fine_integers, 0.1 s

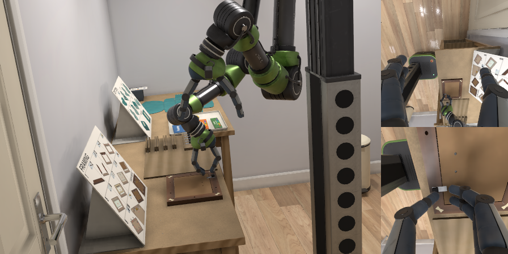R 355 5 848, -3 1 -100, 100 0 -3, 17, tips 0 -18 146, 12 16 147, -12 16 146. L 358 497 1192, 2 2 -100, 99 -14 2, 126, tips 0 75 145, 12 -74 147, -12 -74 147. Base. Camera 447 1669 1502, -3 -96 -28, -99 6 -11
35519,465,84813,-22025,-22048,273,1678,0,-1802,14614,1151,1610,14660,-1151,1561,14631,35839,49732,119156,-23711,-20598,-423,12610,0,7518,14543,1151,-7409,14653,-1152,-7409,14653,0,0,0

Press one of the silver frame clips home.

36571,-2831,85957,-22293,-22320,-327,1620,0,-1702,14514,1151,1618,14664,-1151,1507,14647,35845,49727,119159,-23710,-20595,-422,12610,0,7519,14542,1151,-7410,14652,-1151,-7410,14652,-1,9,2
